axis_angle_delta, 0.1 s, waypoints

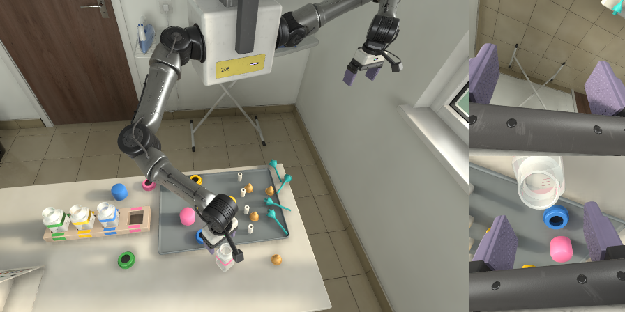R 617 -292 144, 0 1 -100, 31 -95 0, 72. L 355 346 429, 0 0 -100, 0 -100 0, 94. Base. Camera 932 -425 940, -58 30 -76, 40 92 5

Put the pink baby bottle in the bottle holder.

right position: 0.2 0.1 -0.4; rotation: -0.46 0.56 0.69 0.2
left position: 0.0 0.0 0.1
base: 0.0 0.0 0.0
